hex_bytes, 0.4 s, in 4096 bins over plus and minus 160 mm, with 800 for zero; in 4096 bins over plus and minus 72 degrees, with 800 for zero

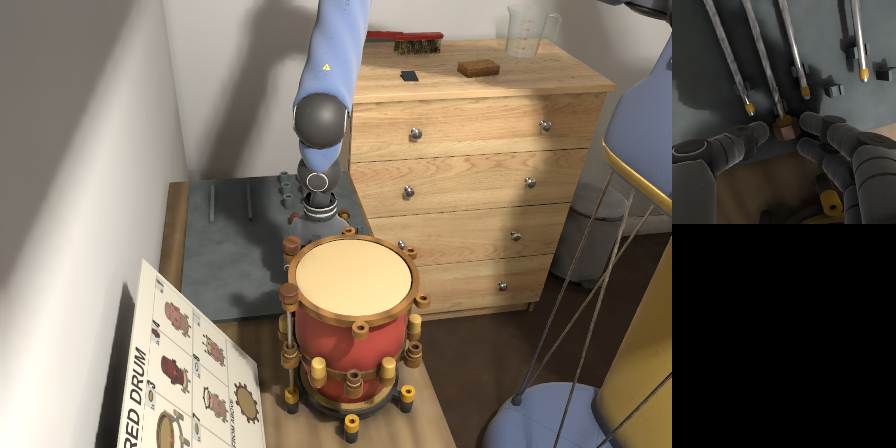R -8 744 825, 3 100 0, 98 -3 -18, 31, tips 0 -28 176, 15 26 178, -15 26 178. Base. Camera 782, 2 58 81, 100 -3 0

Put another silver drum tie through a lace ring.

800800800800800800DAA8008438008007CE8018007B8801800800800
